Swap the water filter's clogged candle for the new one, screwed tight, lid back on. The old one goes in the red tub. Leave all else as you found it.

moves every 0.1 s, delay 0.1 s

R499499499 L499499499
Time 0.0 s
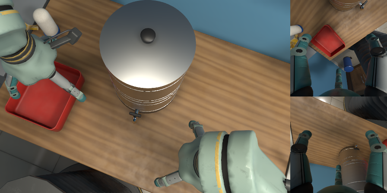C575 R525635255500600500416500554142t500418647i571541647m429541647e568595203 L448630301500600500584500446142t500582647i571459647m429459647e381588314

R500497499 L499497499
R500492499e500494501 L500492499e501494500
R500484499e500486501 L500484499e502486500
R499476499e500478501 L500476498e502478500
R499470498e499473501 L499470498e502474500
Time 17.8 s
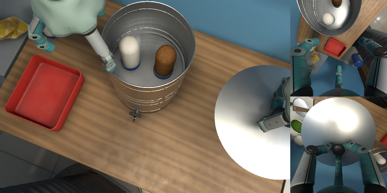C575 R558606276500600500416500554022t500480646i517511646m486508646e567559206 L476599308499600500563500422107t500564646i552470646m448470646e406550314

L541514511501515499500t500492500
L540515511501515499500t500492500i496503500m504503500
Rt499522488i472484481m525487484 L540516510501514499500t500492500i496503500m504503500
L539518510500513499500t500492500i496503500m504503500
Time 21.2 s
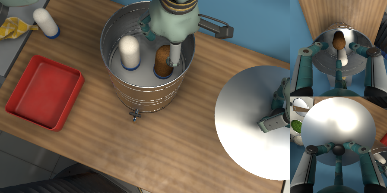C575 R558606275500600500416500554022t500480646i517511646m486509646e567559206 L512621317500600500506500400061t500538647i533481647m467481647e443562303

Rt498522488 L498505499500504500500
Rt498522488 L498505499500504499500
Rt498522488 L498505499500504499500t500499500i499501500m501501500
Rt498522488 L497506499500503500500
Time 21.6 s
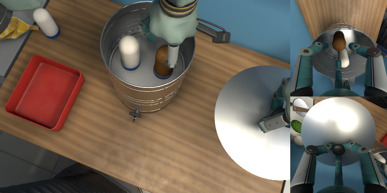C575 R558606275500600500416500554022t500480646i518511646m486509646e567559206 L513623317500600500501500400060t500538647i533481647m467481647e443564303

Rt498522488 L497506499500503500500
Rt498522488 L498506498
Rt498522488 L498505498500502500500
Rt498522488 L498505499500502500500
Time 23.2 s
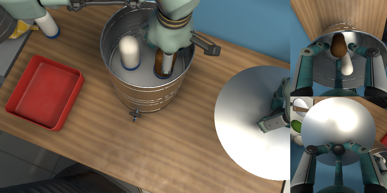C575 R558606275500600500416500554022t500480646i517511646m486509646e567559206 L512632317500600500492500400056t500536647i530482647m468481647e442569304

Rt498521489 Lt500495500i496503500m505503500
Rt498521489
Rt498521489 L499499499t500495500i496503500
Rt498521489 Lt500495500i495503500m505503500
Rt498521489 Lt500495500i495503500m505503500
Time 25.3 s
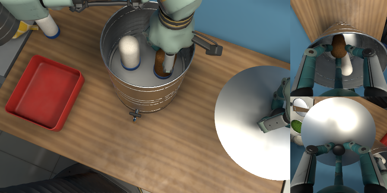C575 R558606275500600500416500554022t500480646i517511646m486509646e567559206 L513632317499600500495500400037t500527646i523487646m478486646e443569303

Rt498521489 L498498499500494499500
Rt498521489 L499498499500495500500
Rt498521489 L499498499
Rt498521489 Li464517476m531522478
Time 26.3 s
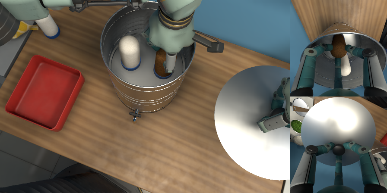C575 R558606275500600500416500554022t500480646i517511646m486509646e567559206 L513632317500600500501500400037t500527646i524488646m479485646e443569303

Rt498521489 L498499499500493500500
Rt498521489 L498499499500493500500
Rt498521489 L498499499500493500500
Rt498521489 L498498499500493500500i462516476m529524478
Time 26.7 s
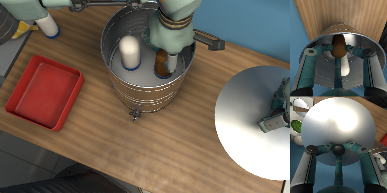C575 R558606275500600500416500554022t500480646i517511646m486509646e567559206 L513632317500600500508500400037t500527646i524489646m479485646e442569303

Rt498521489m525488485
Rt498521489
Rt498521489
Rt498521489
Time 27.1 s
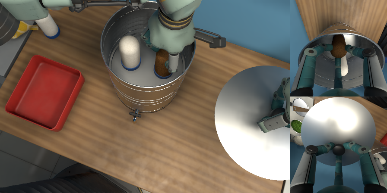C575 R558606275500600500416500554022t500480646i517511646m486509646e567559206 L513632317500600500513500401037t500527646i524488646m479486646e443569303

Rt498520489
Rt498520489 L498499499500497500500i462515475m529525477
Rt498520489 L498499499500494500500
Rt498520489 L498499499500490500500
Rt498520489 L498498499500487500500
Rt498520489 L498498499500485500500
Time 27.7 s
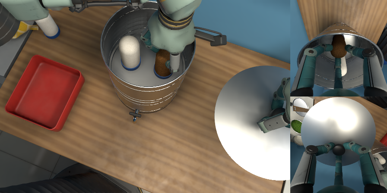C575 R558606275500600500416500554022t500480646i517511646m486509646e567559206 L513632317500600500520500402037t500527646i523488646m479486646e443569303

Rt498520489 L498498499500484500500
Rt498520489 L498498499500484500500
Rt498520490 L498498499500483500500
Rt498520490m526489485 L497498499500484500500
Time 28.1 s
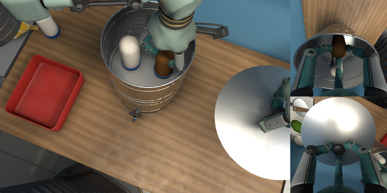C575 R558606275500600500416500554022t500480646i517511646m486509646e567559206 L513632317500600500538500408037t500527646i522486646m477487646e443570303

Rt498520490 L497498499500486500500t501473486i466517477m531523478
Rt498520489 L497498499500490500500t501473486i467517478m531522478
Rt498520489 Lt501471486i466519477m533522477
Rt498520489
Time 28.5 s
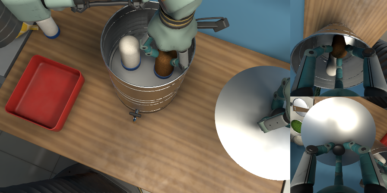C575 R559606275500600500416500554022t500480646i518511646m486509646e567559206 L513632317500600499552500415037t500527646i521486646m476488646e443570303

Rt498520489
Rt498520489i472485481
Rt498520489
Rt498520489 Lt500482492i478512488m522514488
Rt498520489 Lt500497499i496502499m504503499
Rt498520489 Lt500501500i501499500m499500500
Rt498520490 Lt500502500i502499500m498499500
Rt498520490 Lt500503500i502499500m498499500
Rt498520490
Rt498520490
Rt498520490 Lt500499500
Rt498520490 L498498499501501500500
Rt498520490 L498495499500505500500
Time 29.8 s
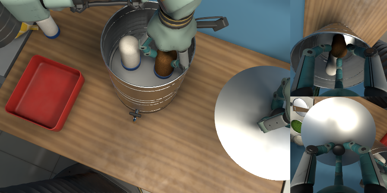C575 R558606275500600500416500554022t500480646i518511646m486509646e567559206 L513631317500600500553500415044t500532646i524484646m473487646e443570303

Rt498520490 L498493499500511499500
Rt498520490 L498492499500517499500
Rt498520490 L498493499500521500500i500502500m502499500
Rt498520490 L498493499500522500500t500495499i494505498m508502498
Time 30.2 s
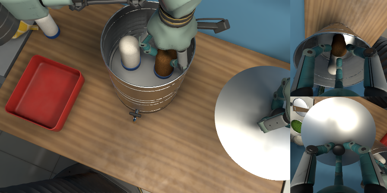C575 R558606275500600500416500554022t500480646i518511646m486509646e567559206 L513630317500600500543500410044t500530646i524484646m473487646e443569303

Rt498520490 L498494499500523500500t500499500i500502500m502499500
Rt498520490 L498496499500523500500t500493498i492505497m508504497
Rt498520490 L498498499500523500500t500500501i503499501m498499501
Rt498520490 L498499499500523500500
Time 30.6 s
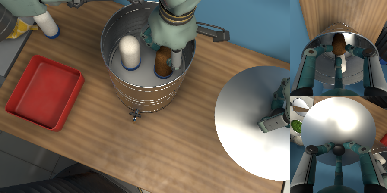C575 R558606275500600500416500554022t500480646i518511646m486509646e567559206 L513628317500600500512500401033t500526645i520488645m479488645e443566303

Rt498520490 L498499499500522500500e503504498
Rt498520490 L497500499500519500500
Rt498520490 L497501499500515500500
Rt498520490 L497502499500511500500
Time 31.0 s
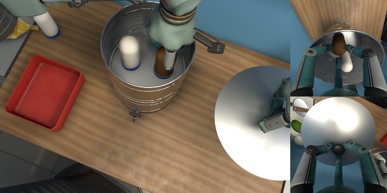C575 R558606275500600500416500554022t500480646i518511646m486509646e567559206 L513628317500600500489500401039t500528647i524487646m476486646e443566303

Rt498520490 L498501499
Rt498520490 L498499499500503499500
Rt498520490
Rt498520490m525488485
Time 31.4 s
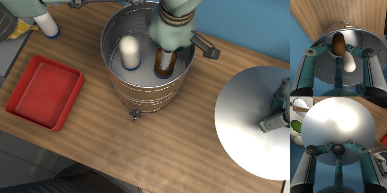C575 R558606275500600500416500554022t500480646i518511646m486509646e567559206 L513629317500600500479500402040t500528647i524487646m476486646e443567303

Rt498520490 Lt500494500i496502500m504502500
Rt498520490
Rt498520490 Lt500494500i496502500m504502500
Rt498520490 Lt500499499i496502500m504502500
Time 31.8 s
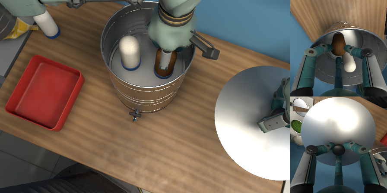C575 R558606275500600500416500554022t500480646i518511646m486509646e567559206 L513629317500600500478500402034t500524647i522488647m478487647e442567303

Rt498520490 Li496502500m504502500
Rt498520490 Li499500500m504503500
Rt498520490 Lt500499499i498501499m501501499
Rt498520490 Lt500494498i492504496m507504496
Rt498520490
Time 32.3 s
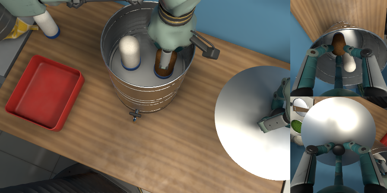C575 R558606275500600500416500554022t500480646i518511646m486509646e567559206 L513629317500600500478500402029t500522646i520489647m482490646e443567303

Rt498520490
Rt498520490
Rt498520490
Rt498520490 L498500499
Rt498520490i471486481 L498501499500498500500
Rt498520490 L498501499500496500500m506503498
Rt498520490 L498502499500492500500
Rt498520490 L498502499500487500500
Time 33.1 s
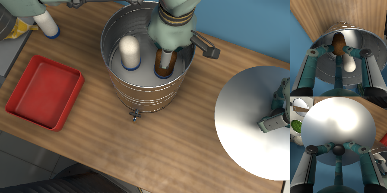C575 R558606275500600500416500554022t500480646i517511646m486509646e567559206 L513629317500600500480500402026t500521646i519489646m482490646e443567303

Rt498520490 L498502499500481500500
Rt498520490 L498502499500474500500
Rt498520490 L498502499500468500500
Rt498520490 L498502499500464500500
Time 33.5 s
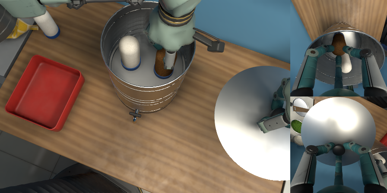C575 R558606275500600500416500554022t500480646i517512646m486509646e567559206 L513629317500600500501500400026t500521646i519490646m482490646e443567303

Rt498520490 L498502499500462500500
Rt498520490 L498502499500462500500
Rt498520490 L498502500499462500500
Rt498520490 L498502500500462500500
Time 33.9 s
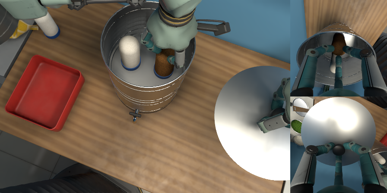C575 R558606275500600500416500554022t500480646i517512646m486509646e567559206 L513629317500600500544501410026t500521646i519490646m482490646e443568303

Rt498520490 L498502500500461500500
Rt498520490 L498502500500461500500e502511498
Rt498520490 L498502500500461499500
Rt498520490 L498502500500462499500
